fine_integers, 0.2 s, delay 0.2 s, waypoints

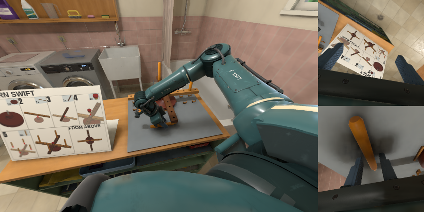R 398 -242 31, -15 -48 -86, 95 -31 0, 34. L 354 220 491, 0 0 -100, 0 100 0, 110. Base. Head -29 43. Camera 102 -40 496, 63 -36 -69, -49 -87 0
39849,-24229,3137,22389,16273,-6028,3436,35393,22046,49118,-25,31408,-3,11000,0,0,0,-5106,7569

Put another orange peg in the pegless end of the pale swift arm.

39799,-24243,2762,22330,16337,-5948,3436,35373,22047,49061,-24,31407,-2,11000,-24,-2,-2,-5104,7567
